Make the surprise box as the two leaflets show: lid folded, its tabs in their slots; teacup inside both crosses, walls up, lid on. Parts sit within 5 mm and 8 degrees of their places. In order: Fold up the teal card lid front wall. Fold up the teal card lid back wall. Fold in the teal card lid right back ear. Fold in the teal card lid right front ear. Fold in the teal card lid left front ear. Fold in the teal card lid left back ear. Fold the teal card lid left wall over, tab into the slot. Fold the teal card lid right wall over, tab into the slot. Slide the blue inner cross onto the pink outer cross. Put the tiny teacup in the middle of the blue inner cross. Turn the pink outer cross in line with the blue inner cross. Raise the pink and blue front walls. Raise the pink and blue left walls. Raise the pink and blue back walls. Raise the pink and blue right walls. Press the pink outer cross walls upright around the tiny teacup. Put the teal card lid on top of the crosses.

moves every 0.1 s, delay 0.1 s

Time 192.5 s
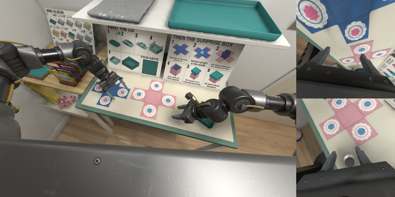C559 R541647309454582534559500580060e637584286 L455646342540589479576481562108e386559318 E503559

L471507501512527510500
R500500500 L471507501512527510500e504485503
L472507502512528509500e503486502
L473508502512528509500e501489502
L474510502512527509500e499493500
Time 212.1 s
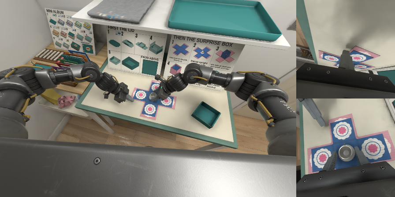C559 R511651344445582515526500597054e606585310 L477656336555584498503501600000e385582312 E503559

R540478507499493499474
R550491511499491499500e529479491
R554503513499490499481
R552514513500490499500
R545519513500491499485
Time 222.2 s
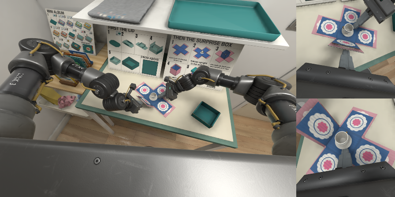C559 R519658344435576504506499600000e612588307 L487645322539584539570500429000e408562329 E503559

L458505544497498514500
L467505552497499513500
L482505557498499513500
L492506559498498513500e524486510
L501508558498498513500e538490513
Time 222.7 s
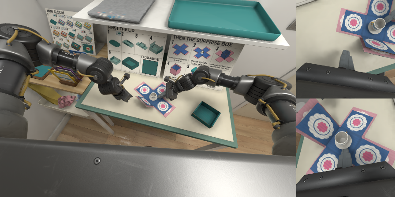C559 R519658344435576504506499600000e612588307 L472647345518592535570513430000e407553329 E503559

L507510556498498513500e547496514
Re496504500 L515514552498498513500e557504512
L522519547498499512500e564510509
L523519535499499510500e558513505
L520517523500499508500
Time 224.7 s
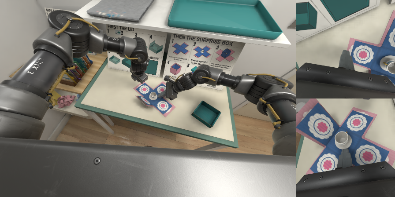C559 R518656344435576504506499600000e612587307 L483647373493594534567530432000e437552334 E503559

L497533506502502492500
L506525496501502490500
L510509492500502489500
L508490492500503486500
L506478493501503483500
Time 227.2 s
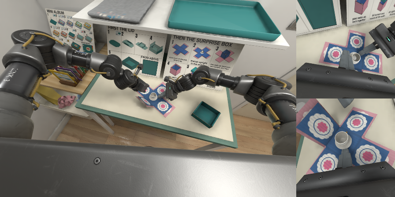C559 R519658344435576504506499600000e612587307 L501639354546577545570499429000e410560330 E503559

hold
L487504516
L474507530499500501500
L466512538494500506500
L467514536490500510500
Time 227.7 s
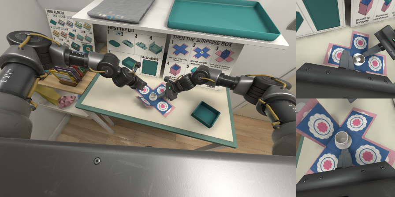C559 R519658344435576504506499600000e612588307 L496640359546577545570500429000e405561328 E503559

L479510525492500508500
L491505510
hold
hold
hold
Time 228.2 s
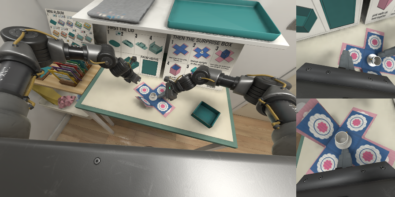C559 R519658344435576504506499600000e612587307 L487643369538585537570500429000e406557329 E503559

hold
hold
L501503502
hold
hold
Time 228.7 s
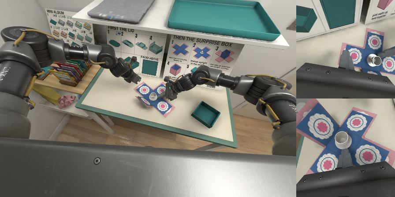C559 R519658344435576504506499600000e612587307 L487643369538585537570500429000e406558329 E503559

hold
L496508506499499507500
L493514511498499513500e532491509
L493517514497498517500
L492517513497498518500
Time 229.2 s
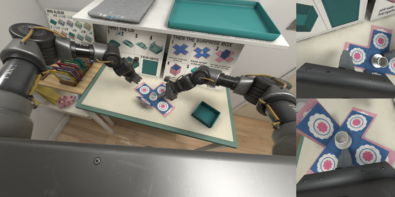C559 R519658344435576504506499600000e612588307 L485648372525590536571509430000e416555332 E503559

L492518511497498518500
L492519510497498518500
L494520507497498518500
L496519505498498517500
L499517501499498511500
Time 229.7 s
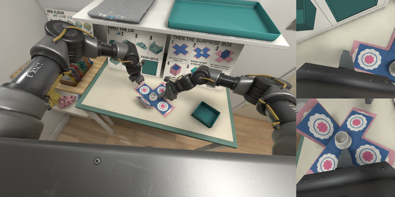C559 R519658344435576504506499600000e612588307 L482656375495595532567527431000e438557334 E503559

L501513499
L502509497
L503504497
L504503496
L504502497
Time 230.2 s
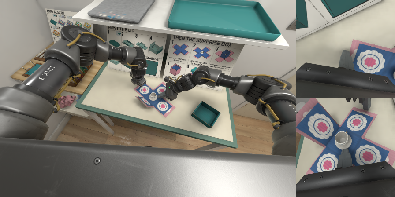C559 R519658344435576504506499600000e612588307 L483659374491594532567530432000e443560334 E503559

L503496499
L503490499
L504483498
L506481496
L507480495
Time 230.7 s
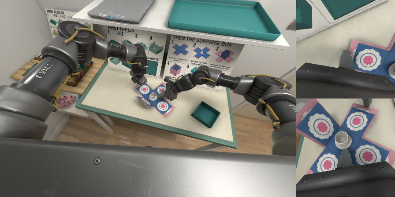C559 R519658344435576504506500600000e612587307 L484653373490594532567530432000e442555334 E503559

L507483495
L497496505501502497500
L487511516503502495500
L486526515503502493500
L494532506501502491500
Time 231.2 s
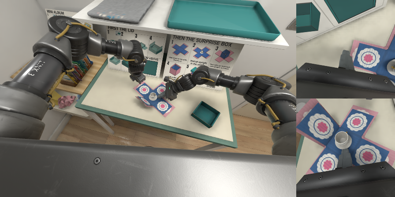C559 R519658344435576504506499600000e612588307 L481653376496593535567529432000e436556334 E503559

L503524496500502490500
L508507493500502489500
L509488492501502486500
L507477493501502483500
L509476492500502483500
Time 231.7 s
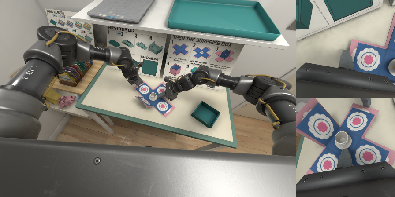C559 R519658344435576504506500600000e612587306 L484654373517591537570516430000e421559332 E503559

L510482491499502487500
L509486492499502489500e479496495
L509487492499501489500
L513483487499501485500
L518480481500501483500
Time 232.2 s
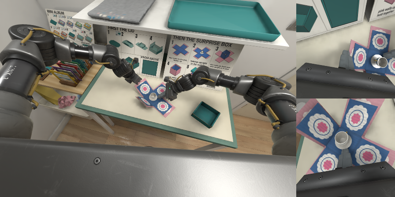C559 R519658344435576504506500600000e612588307 L488644369537585537570501429000e408557329 E503559

L522483475501501484500
L525489472501500488500
L527496472503500495500
L528502472504500501500
L526508473505500504500e533503511
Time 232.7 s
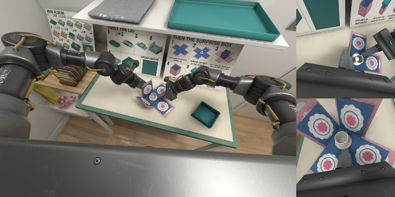C559 R519658344435576504506499600000e612588307 L500639355549576541570494429000e406561329 E503559

L523511477504500504500
L514508487503500503500
L504503498
L490497512
L479494523
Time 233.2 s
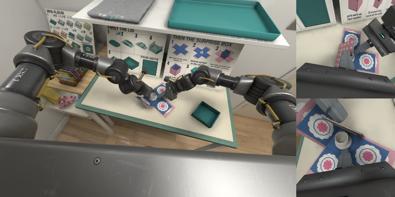C559 R519658344435576504506499600000e612588307 L505640350546576545570500429000e414561331 E503559

L470497532
L466503536498500501500
L465511538494500506500
L467514537490500510500
L480510525492500508500
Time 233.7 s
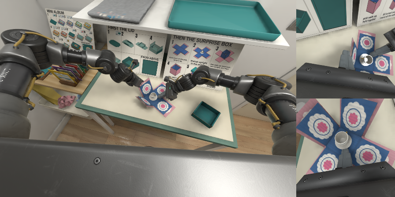C559 R519658344435576504506499600000e612587307 L489642366540583539570500429000e405558329 E503559

L492504511
L498502502
hold
hold
hold
L493497497494496498500
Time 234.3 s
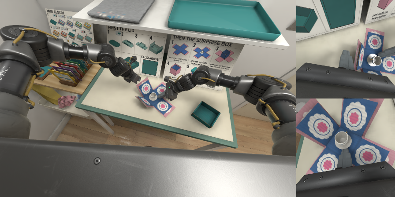C559 R519658344435576504506499600000e612587307 L487643369538585537570500429000e406557329 E503559

L485493492487492495500
L483490487484490494500e483488494
L486491483484490495500
L493491480484490495500
L499494477484490495500
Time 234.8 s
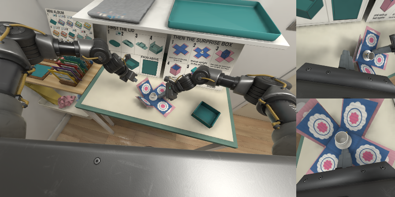C559 R519658344435576504506499600000e612587307 L481639363540588525578482439000e400553327 E503559

L507498477484490494500
L512502478484490494500
L516505481484490495500
L519508482484490495500
L522510486484490494500
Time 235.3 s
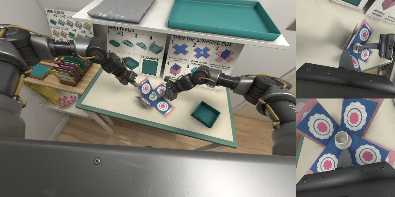C559 R519658344435576504506499600000e612587307 L486638350546589507584459465000e400556326 E503559

L522512489484490494500
L523514492484490494500
L521515493485490495500
L518513496488492496500
L513512499491494497500
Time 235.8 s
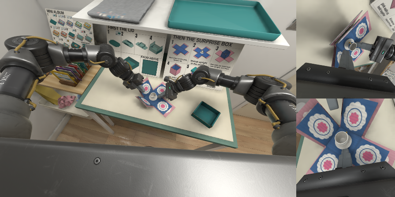C559 R519658344435576504506499600000e612587307 L497644344554584493583445493000e405566328 E503559

L508521501495497498500
R499511499 L505531502
R501506499499497499500 L503531502
R503499499499495499500 L503523501
R504489499 L502516500e505506500
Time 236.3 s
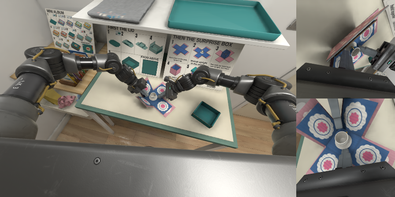C559 R519658343435576502503500600000e612587307 L501655344556582489582443499000e410575327 E503559

R506480501500499498500 L503511500
R511481506501505495500 L503508499500500500500
R517489513501512491500 L502511499
R520496518501515489500 L502511499
R521497520501516488500
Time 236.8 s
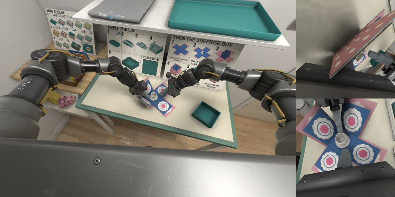C559 R525651347443582508512499599000e615580308 L502658345557582490582443499000e411575327 E503559

R520498522501516488500
R518498523501516488500
R515499524501516488500
R513500524501516488500
R512502525501516488500
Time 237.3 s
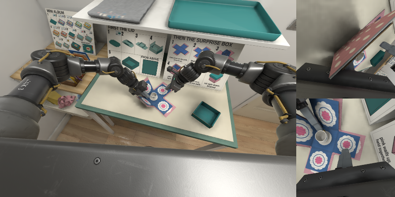C559 R534649357465591523538491592000e609575313 L502658345557582490582443499000e411575327 E503559

R511503526501516488500
R509505526501515488500
R507507525501515488500e463490516
R505511522501516488500e461494514
R504514519501516488500
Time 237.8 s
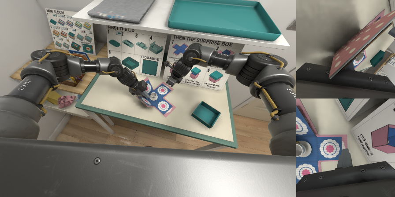C559 R538651370492595531559480578000e593571321 L502659345557582490582443499000e411575327 E503559

R504516512500513490500
R503513507500509493500
R502509503500505496500
hold
R500502501
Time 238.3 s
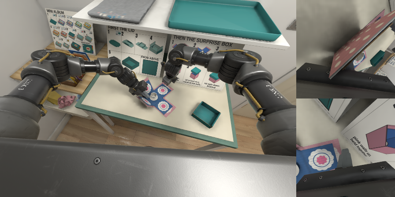C559 R539657374510595531568471567000e582573323 L502659345557581490582443499000e411575327 E503559

hold
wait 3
R501503502
hold
hold
hold
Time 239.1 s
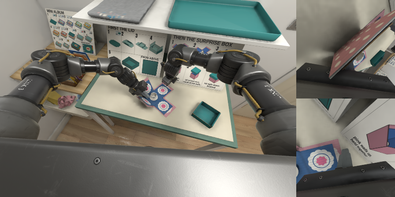C559 R539657374510595531568471567000e582573323 L502659345557581490582443499000e411576327 E503559

R502506501
R503509500501500500500
R502509498
R498504497500500500500
R497502498
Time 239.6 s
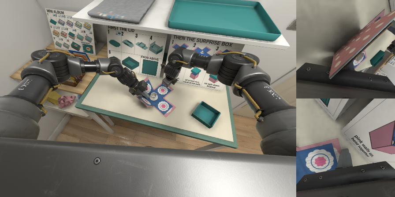C559 R540659373510594532568470567000e582574322 L502659345557581490582443499000e411576327 E503559

R497501498
R498497499
R498490499
R497483498e499484504
R495479497e499477505
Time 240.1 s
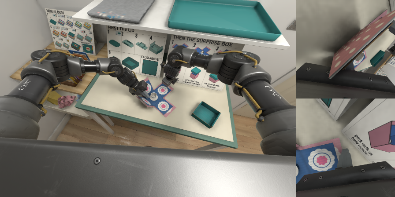C559 R539656372510594532568470566000e582572323 L502658344557581490582443499000e411575327 E503559

R492479496e497475505
R493482497e497476504
R503495506501499503500e508490500
R513510517503498505500
R514526515503498507500
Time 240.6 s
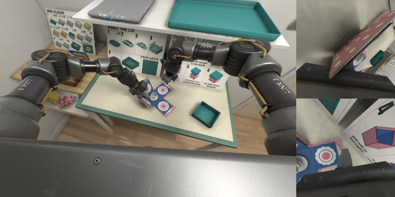C559 R540651374507594534568470567000e585565324 L502659345557581490582442499000e412576327 E503559

R505532505502498508500
R496523495501498510500
R491508491501498511500
R492489491501498514500
R494477492501498517500
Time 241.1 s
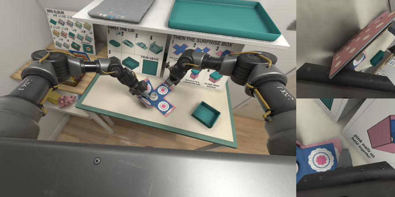C559 R539657373490592537571480568000e597572319 L502659344557581490582442499000e411576327 E503559

R492476492501498516500
R491482491500498513500
R492487492499498511500
R491487492499498512500
R487483488500499515500
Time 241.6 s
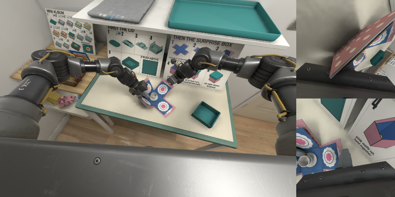C559 R536647369468587538572496569000e610572313 L502659344557581489582442499000e411576327 E503559

R482479483501499517500
R477481478502499516500
R474486475502500512500
R472495473503500505500
R471503474504500499500
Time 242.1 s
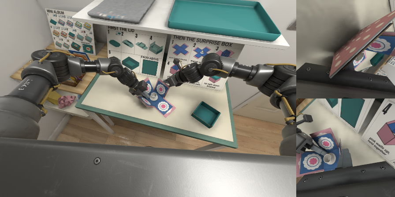C559 R525638358451576542572508569000e617576308 L502659345557581490582443499000e411576327 E503559

R472509475504499495500e480506511
R475510478504499495500e478506511
R485508487e485504507
R496504497501500499500
R510497511
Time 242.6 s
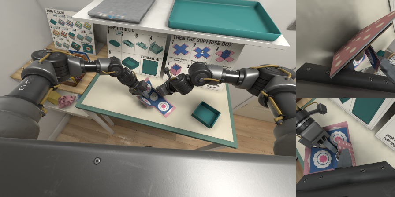C559 R516641349455576546572500570000e610579312 L502658344557581490582442499000e411576327 E503559

R521494521
R529497529
R534503532499500499500
R536509534494500495500
R535512530489500490500
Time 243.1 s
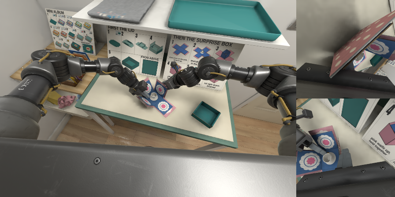C559 R529641362457579544571500570000e616575309 L502658345557581490582443499000e411576327 E503559

R536512506488500488500e496479508
R536510478489500489500
R534509458490500490500
R527509451489500490500
R517510447489500489500e502490501
